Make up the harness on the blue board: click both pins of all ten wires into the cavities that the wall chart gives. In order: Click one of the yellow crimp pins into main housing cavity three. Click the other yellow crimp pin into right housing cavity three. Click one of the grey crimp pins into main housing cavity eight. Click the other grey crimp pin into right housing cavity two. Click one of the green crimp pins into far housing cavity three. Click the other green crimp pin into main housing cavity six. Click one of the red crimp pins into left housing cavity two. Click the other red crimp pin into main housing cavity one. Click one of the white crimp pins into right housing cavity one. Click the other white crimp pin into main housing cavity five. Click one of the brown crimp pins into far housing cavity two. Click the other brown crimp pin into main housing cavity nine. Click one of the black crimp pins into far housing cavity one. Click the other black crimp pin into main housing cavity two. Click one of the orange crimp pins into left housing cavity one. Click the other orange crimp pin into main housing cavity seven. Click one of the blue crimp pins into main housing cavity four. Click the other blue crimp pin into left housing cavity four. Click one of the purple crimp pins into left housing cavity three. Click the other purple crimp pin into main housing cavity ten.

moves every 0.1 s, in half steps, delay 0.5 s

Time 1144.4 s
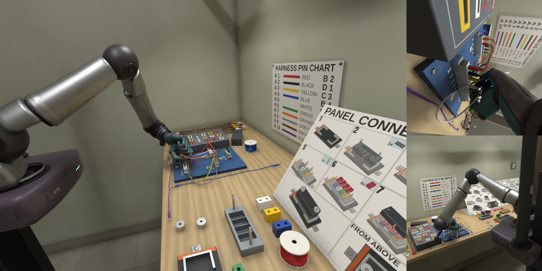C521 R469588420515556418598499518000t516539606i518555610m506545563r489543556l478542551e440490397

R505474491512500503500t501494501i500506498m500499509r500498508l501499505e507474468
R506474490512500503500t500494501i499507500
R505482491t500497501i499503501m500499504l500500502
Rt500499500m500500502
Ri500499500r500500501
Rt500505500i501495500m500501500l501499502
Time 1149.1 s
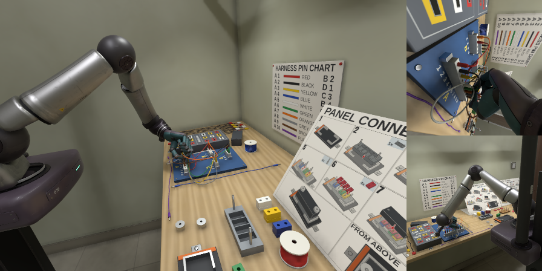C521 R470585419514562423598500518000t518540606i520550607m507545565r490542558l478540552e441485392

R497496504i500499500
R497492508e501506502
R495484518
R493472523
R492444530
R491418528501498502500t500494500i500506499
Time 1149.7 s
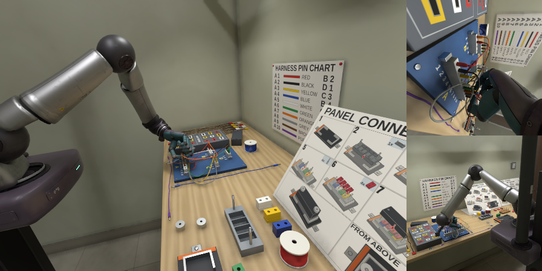C521 R470585419514562423598500518006t517532606i518563608m506543574r490540566l479539559e441485392

R494418510505490511500t499484502i498517501e484444461
R495436485508480521500t497481510i497522513
R498462463511474528500t498480513i498517512
R497478453513470532500t497488511
R496488449514468533500t498494505i500504502
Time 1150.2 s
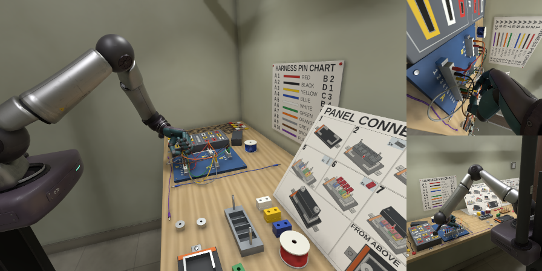C521 R470581422514562423598500518006t517532606i518562608m506543574r490540566l479539559e439484392

R495494447514468533500t500498501
R495500447514468533500t501499500e492462395
R496502449513466532500e492470395
R496504449513466532500
R494506450513466532500
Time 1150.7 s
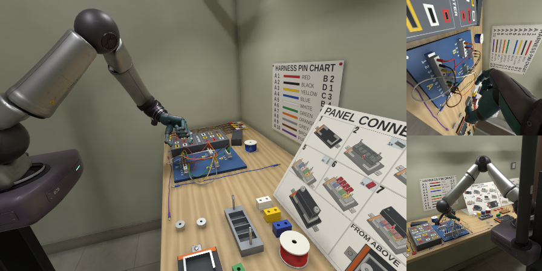C521 R469569420515568428594512531041t515508619i515585620m506543575r490540566l479539559e437471379

R494508450513466532500
R495508452513466532500
R497508451513466532500
R497508453515466531500
R496512453515466531500e504530396
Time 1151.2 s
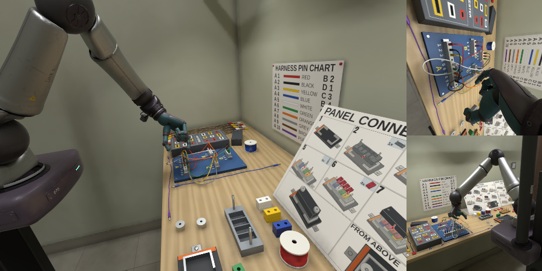C521 R468569411514577438579529554045t515506620i515588621m506543575r490540566l479539559e435463357

R495516456515468531500e510546396
R496520460516468530500
R497522461516468530500
R497524466516466530500
R498528468516466530500
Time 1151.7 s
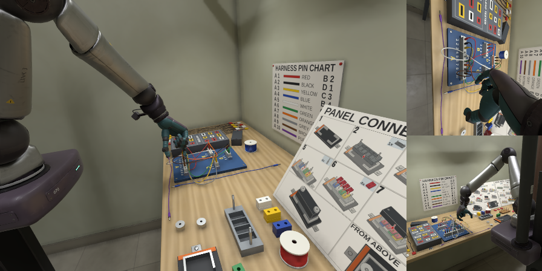C521 R468571402510584447558538572045t515506620i515588621m506543575r490540566l479539559e433462338

R498532472519466531500
R497534475519466531500
R496536478519468531500
R496536482521468530500
R496544482520470528500
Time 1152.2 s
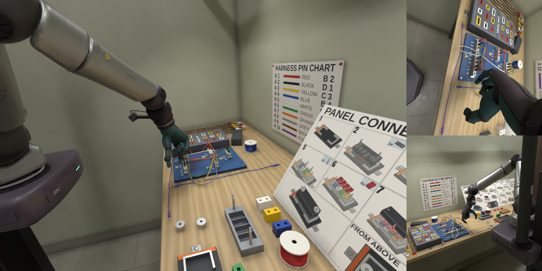C521 R467575394503591458530539587045t515506620i515588621m506543575r490540566l479539559e435473317

R496548482516474525500e518600472
R498538486510482517500
hold
hold
R497500499
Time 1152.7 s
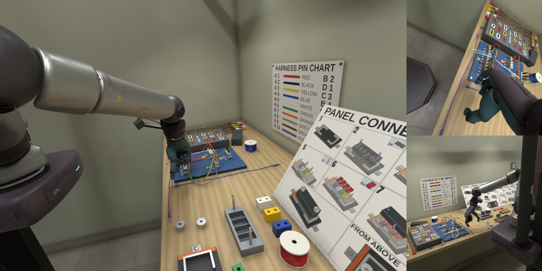C521 R466583389489595471497529596045t515506620i515588621m506543575r490540566l479539559e440494303

hold
hold
R498514501500498500500
R498528501500494500500
R500536500
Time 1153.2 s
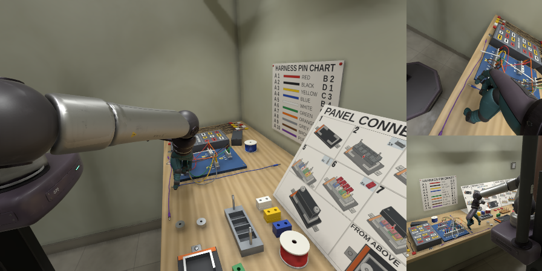C521 R465590387482595476483521596045t515506620i515588621m506543575r490540566l479539559e442507300

R502532499500492500500t500501498i500498498
R503522496500488500500
R505516491500480500500t500503496i500496495
R506512490502474499500t500505499i500496500m500500499
R507512488504470500500t501512498i501489499m500500497r500501498l500500498
R506514490507470501500t501519496i502483497r500500497
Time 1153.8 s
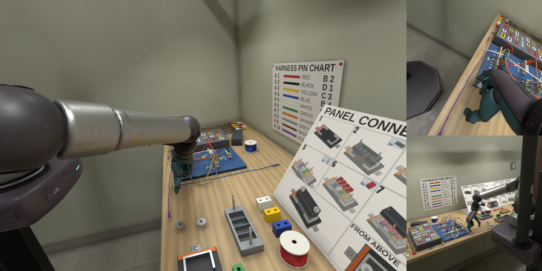C521 R465594387482595476480521596045t515506620i515588621m506543575r490540566l479539559e443509300

R506520488508472503500t501519496i502481496m500500497r500500497l501500497e508544503
R503520492512480506500t502516496i502484496m500500497r500500497e504544498
R499516498514490507500t501507497i501494497m500500497r500500497l501501498e499544494
R497514499514496507500t500488493i498515494m500500504r500500502l500500502
R496512502514500507500t499487494i498516493r500501503
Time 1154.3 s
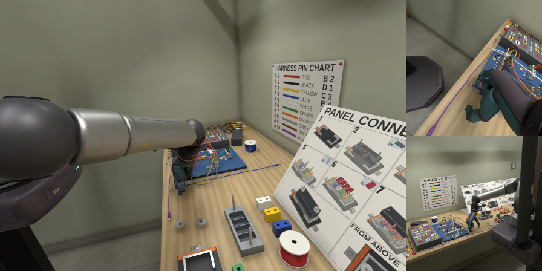C521 R467597385486596475465519592031t515515617i516579618m506543573r490540565l479539558e445513302

R496510506512500507500t500488496i498516494l500500503
R494508507512500506500t500500498i499505496r500500502l500500502
R495504509510500506500i500501499
R494504507509500505500t500506499i500497501m500500499l500499500
R495504509t500512498i501489500m500500497r500500497l500500498
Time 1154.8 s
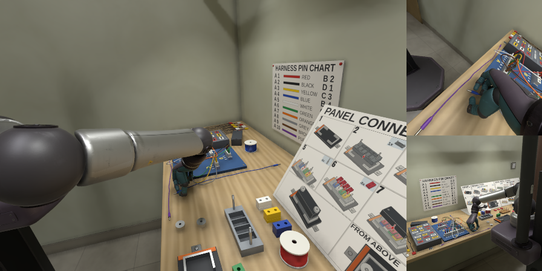C521 R468600384484597482455509589014t517526609i517568609m506543572r490540563l479540557e446521301

R495504509t501514497i502487499l501500497
R494504510t501514496i502487497m500500497r500500497
R494502510t501510497i502491498m500500497r500500497l501501498
R494500507t501508499i501492499m500500497r500500497l501500498
R494500507t500506499m500500497l500500498
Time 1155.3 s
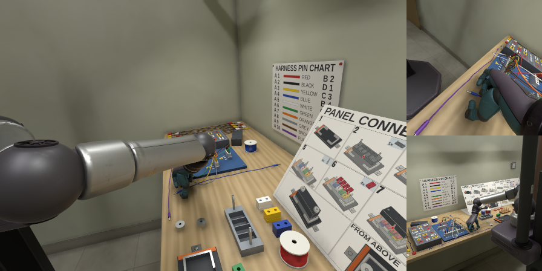C521 R467601386481597489454501589023t517521605i517576604m506543574r490540566l479539559e445526300

R495500509t501507498i501494499m500500497r500500497l500500498
R495500509t500505498m500500497l500500498
R495500509t500509496i501490497m500500497r500501497l500501498
R495500509t500510495i501489496m500500497l500501498
R495502509t501512494i502488495m500501498
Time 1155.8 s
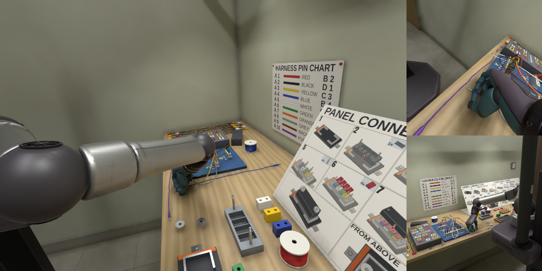C521 R466602388480597490454500589000t519539602i519560603m506543569r490540561l479540556e445527300

R495502509t501513493i502488494r499501499l500501499
Rt502515492i503487493m500501499l500501499
Rm500501499r500501499
R496504502
hold
